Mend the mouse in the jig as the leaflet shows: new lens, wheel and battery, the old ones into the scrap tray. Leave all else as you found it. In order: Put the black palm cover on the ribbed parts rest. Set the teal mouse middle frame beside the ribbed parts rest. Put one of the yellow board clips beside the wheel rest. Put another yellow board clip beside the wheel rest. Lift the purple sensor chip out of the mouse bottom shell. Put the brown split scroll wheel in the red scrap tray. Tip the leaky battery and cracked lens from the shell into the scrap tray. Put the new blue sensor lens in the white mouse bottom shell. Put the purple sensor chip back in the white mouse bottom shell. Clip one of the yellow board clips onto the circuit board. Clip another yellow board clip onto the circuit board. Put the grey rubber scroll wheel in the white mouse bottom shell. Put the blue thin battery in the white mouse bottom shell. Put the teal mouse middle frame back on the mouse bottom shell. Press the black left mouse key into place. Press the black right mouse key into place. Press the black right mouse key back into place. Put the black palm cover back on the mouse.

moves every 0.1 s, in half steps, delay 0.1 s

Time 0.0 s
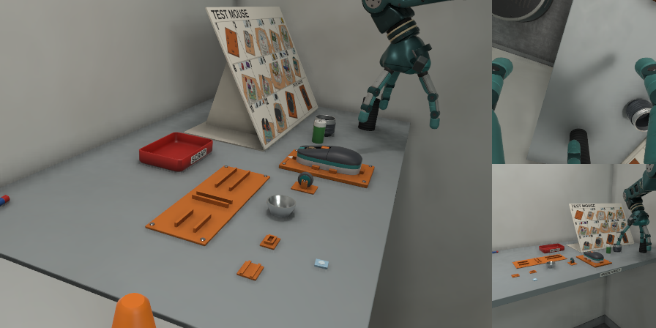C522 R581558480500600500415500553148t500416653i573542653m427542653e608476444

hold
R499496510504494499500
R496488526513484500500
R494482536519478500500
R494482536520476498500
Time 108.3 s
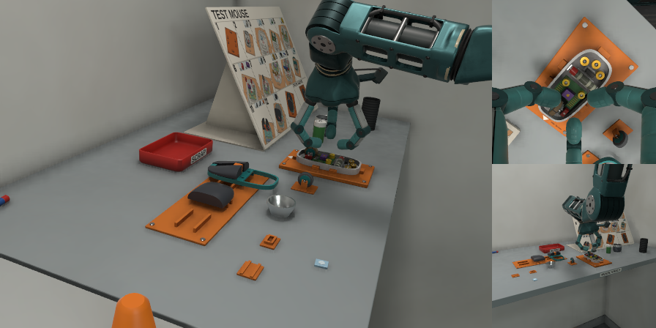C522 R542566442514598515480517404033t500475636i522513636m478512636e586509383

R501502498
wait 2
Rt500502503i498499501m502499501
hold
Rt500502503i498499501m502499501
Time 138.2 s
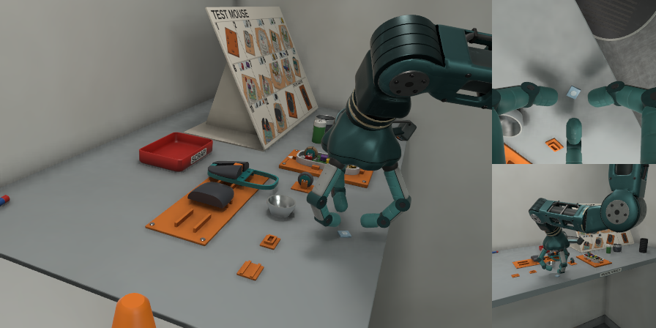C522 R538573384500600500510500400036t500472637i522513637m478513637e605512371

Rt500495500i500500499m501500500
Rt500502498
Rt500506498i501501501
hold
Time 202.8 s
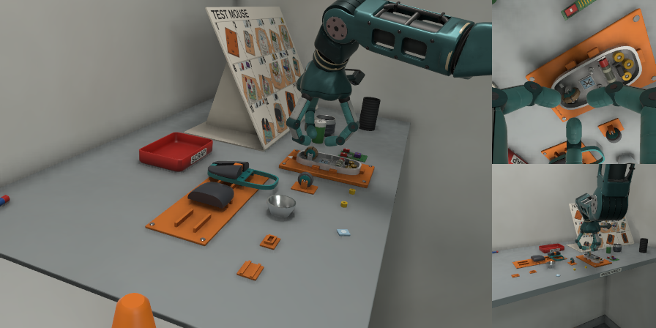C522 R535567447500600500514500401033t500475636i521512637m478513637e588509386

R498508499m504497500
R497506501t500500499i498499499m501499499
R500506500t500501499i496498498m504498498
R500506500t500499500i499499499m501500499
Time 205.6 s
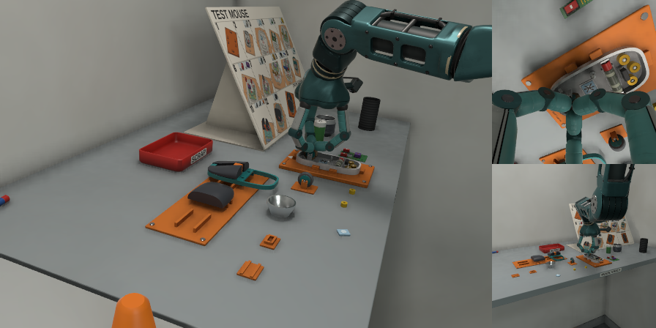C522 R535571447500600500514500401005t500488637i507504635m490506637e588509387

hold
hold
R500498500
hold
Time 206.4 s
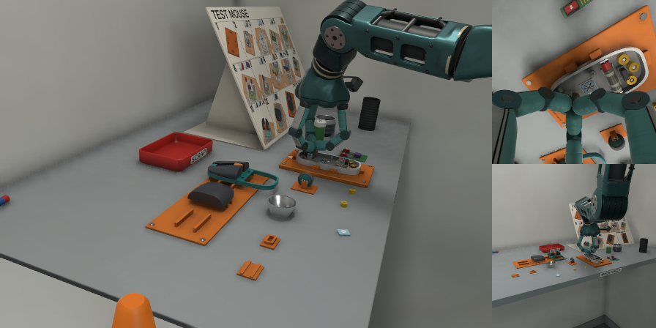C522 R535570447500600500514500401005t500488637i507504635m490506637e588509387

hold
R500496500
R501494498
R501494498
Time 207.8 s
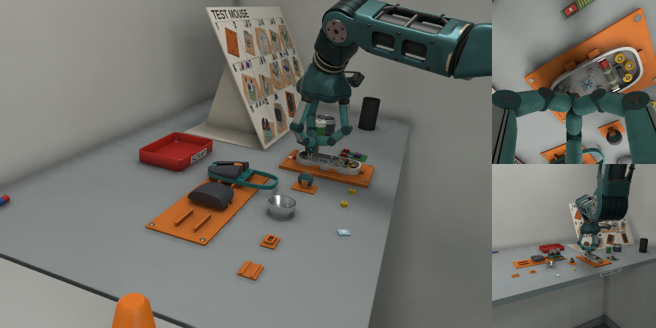C522 R535568447500600500514500401005t500488637i507504635m490506637e588509386

R497474497
R492470491499498502500
R489474490501496503500
R485478489503492503500
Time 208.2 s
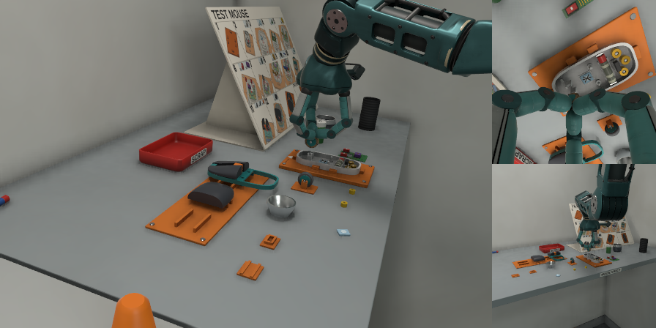C522 R535564446499600500514500401005t500488637i507504635m490506637e588509386

R481478487503490503500
R479480487503490505500
R475482485503488505500
R472486484503488505500
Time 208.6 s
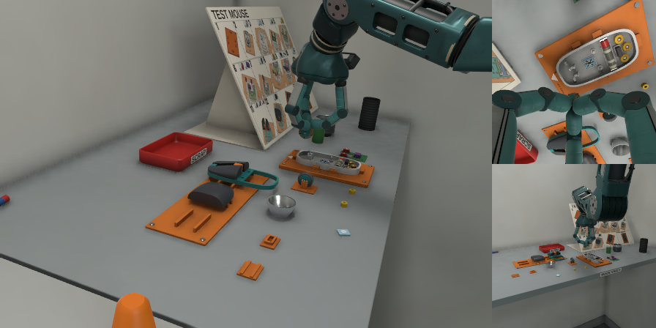C522 R530559444496600503521503402005t500488637i507504635m490506637e588510385

R467486485504488506500
R465486486504488506500
R460488487504490506500
R458490486504490506500
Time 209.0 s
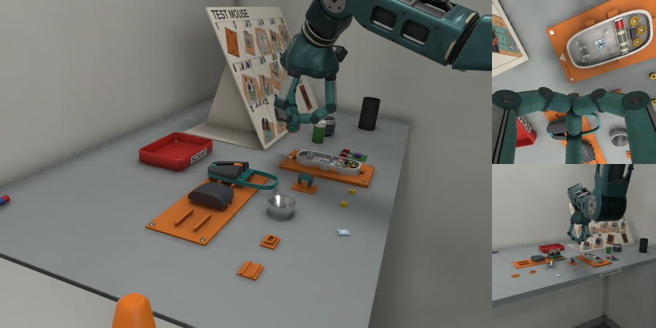C522 R524556441492600505530507405005t500488637i507504635m490506637e587509384

R456492487503488505500t500502499m504497496
R454494491502488507500
R451496494504488508500
R449498494504488506500
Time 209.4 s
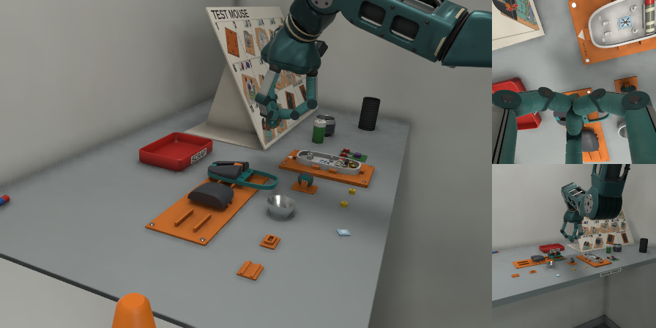C522 R514554438488599507537511408005t500487637i507504635m490506637e584509385

R451500496504490506500
R451502496504490506500
R450502498504488506500
R449504502504488506500
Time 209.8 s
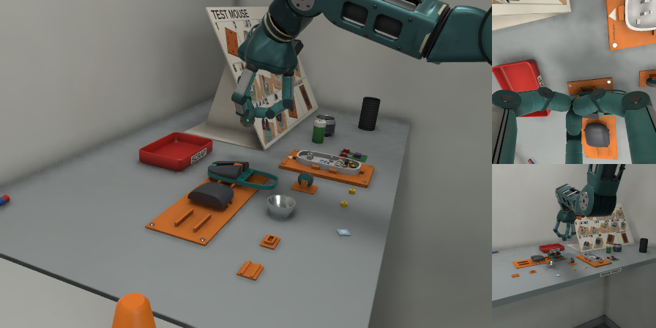C522 R503554437483598509544516412005t500487638i507504635m490506636e578507386

R450506504504488508500
R452508505504488508500t500503498m503497498
R452510505504488506500
R453514508504490506500
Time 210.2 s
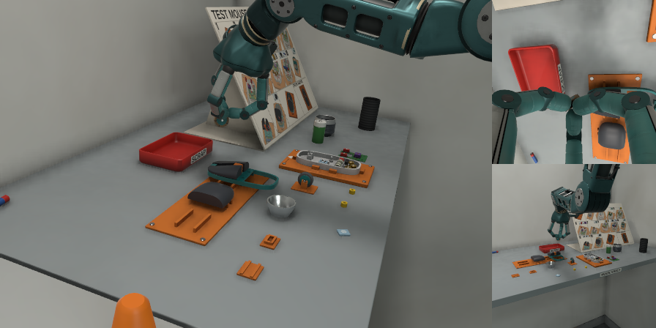C522 R491555438478597510551520417005t500487638i507504635m490506636e572504388

R455518508504490506500
R460520508503490505500
R461520508503492505500t500504497i499500499m503497498
R465522510m503497498
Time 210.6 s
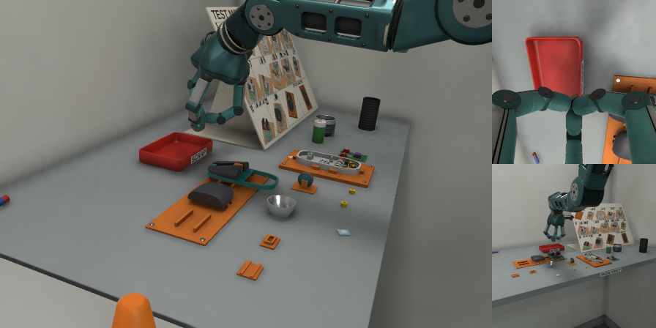C522 R481559439474596511557524421005t500487638i507504635m490506636e566500391

R467524510t500505497i498499499m504496497
R472526510m504496497
R479528508m504496497
R487532506m504496497
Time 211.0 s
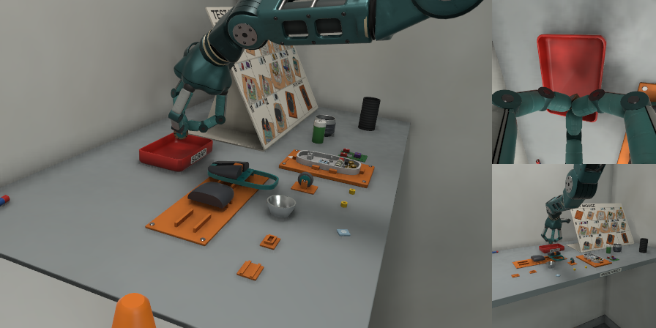C522 R474564442473596511558525423004t500487638i505503634m490506637e557493395

R492532504m504496497
R498520499m504496498
Rt500504497i501500500m503497498
R501502498t500503497i502501501m502497498
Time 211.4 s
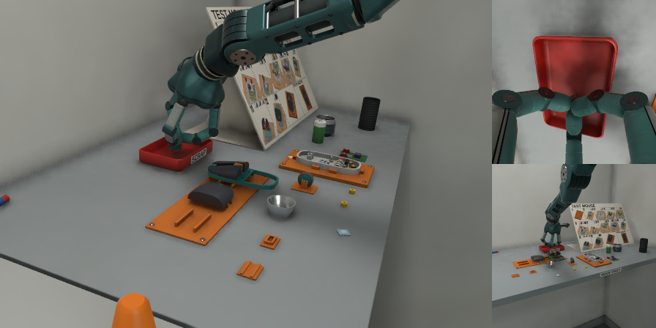C522 R472570442472595511558526423003t500488638i505503634m490506637e549485398

R500500500m502497498
Rm502497498
Rm503497498
Rt500502499m502498498
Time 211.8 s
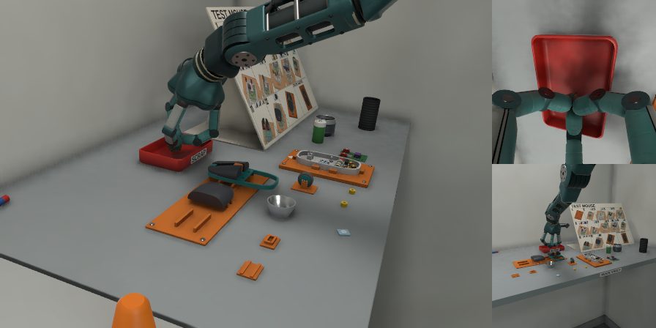C522 R472571442472595511558526423005t500488637i507504635m490506637e549485398

Rt500501500m501499500
Rt500499500m499500500
Rt500498500i501501500m499501500
Rt500497500i502501500m498501500
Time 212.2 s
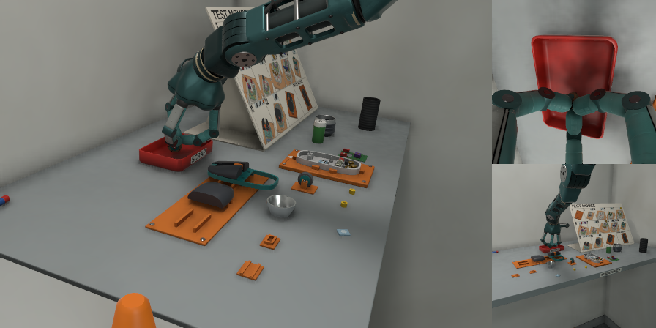C522 R472571442472595511558526423005t500488637i507504635m490506638e549485398

Rt500494500i507504501m495503500
Rt500492499i511506501m492505499
hold
hold
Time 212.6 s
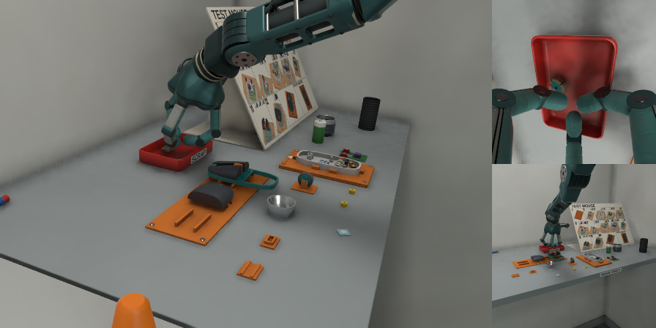C522 R472571442472595511558526423017t500481637i513507635m485509637e549485398

Rt500499500i503502501
hold
hold
hold
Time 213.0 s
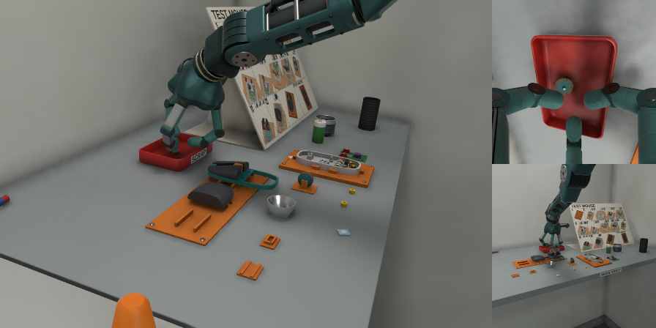C522 R472571442472595511558526423027t500478636i519511636m481511636e549485398

hold
hold
hold
hold
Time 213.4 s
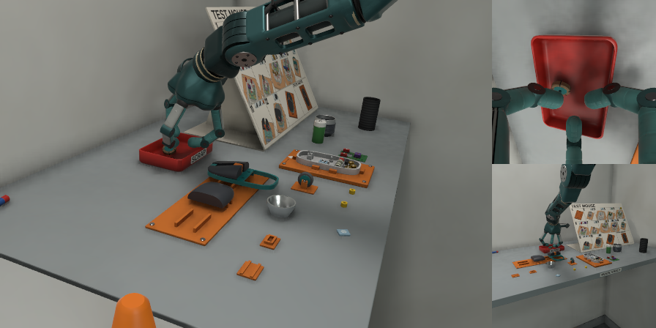C522 R472571442472595511558526423028t500478636i519511636m481511636e549485398

hold
R503486499t500501500i499500500m501499500
R507474498
R513470494
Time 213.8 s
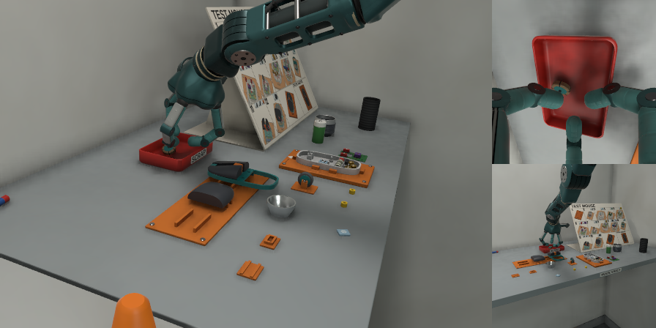C522 R472570442472595511558526422027t500478636i519511636m481511636e551487397

R517470493
R520474490
R524478491
R528480492501502498500
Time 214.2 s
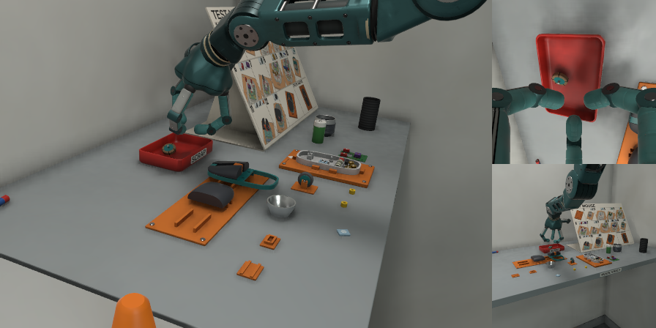C522 R476563441472595511558526423026t500479636i518511636m482511636e560496393

R532480494499506497500
R534480492496516499500
R537482491494526498500
R539484490494530498500
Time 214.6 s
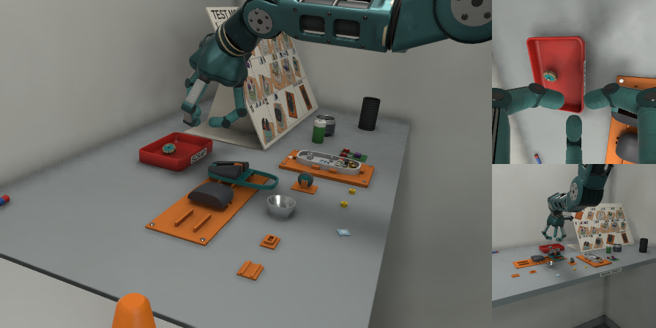C522 R483559439474596512553524419026t500479636i518511636m482511636e567501390

R541486490495530496500
R543490491493530496500
R544490494493530496500
R546490494495530496500
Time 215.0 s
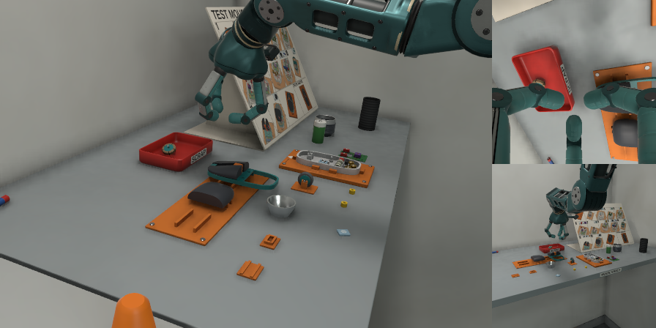C522 R492556437478597513534520408026t500479636i518511636m482511636e571504387

R550492496495530496500
R549494497494530498500
R549494499492530497500
R551496500493528496500
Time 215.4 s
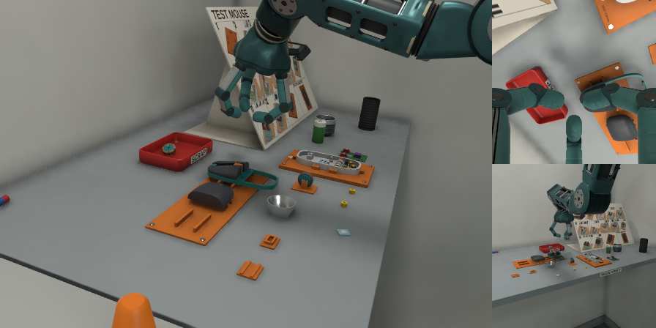C522 R503554436482598513512515402026t500479636i518511636m482511636e575506385

R552496502495528496500
R554498503495530496500
R552500502493530496500
R551504504493530496500
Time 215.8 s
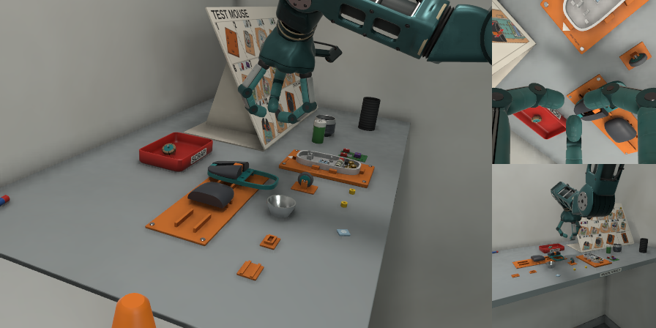C522 R514553436487598512490511401026t500479636i518511636m482511636e579507384

R549506506495530496500
R549510506495530496500
R549510506492530497500
R548512508492530497500
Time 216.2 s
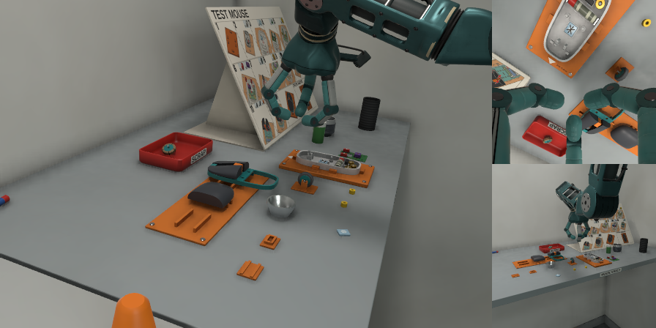C522 R525554437492599510468507405026t500479636i518511636m482511636e582508384

R546512507495528496500
R544514508495528496500
R539514509494530498500
R537516508493530496500
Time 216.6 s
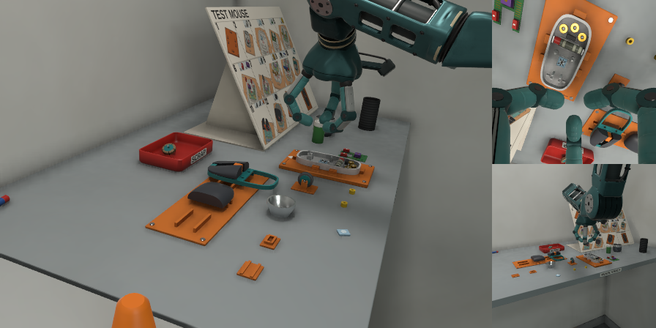C522 R536557439495600506448503415026t500479636i518511636m482511636e584509385

R533518509493530496500
R528522509495530496500
R527524509494528498500
R522524505494522498500
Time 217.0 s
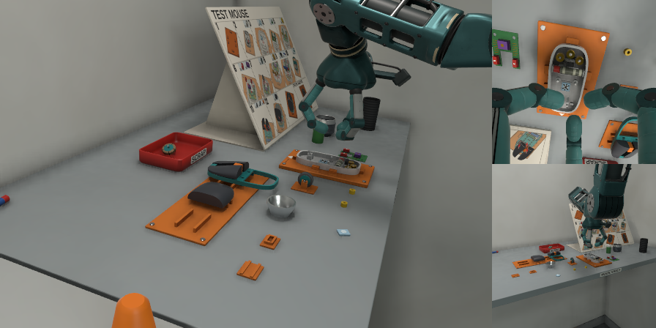C522 R543561441498600503430501429026t500479636i518511636m482511636e584508387

R518526504496516499500
R512530502
R506530502501502498500
R502518501
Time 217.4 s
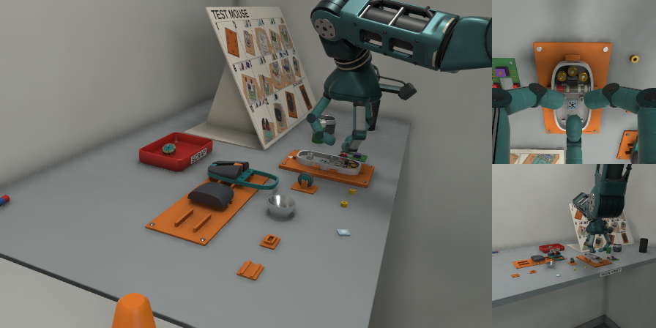C522 R547567442499600500421499438026t500479636i518511636m482511636e584508389

R500506500
hold
hold
hold
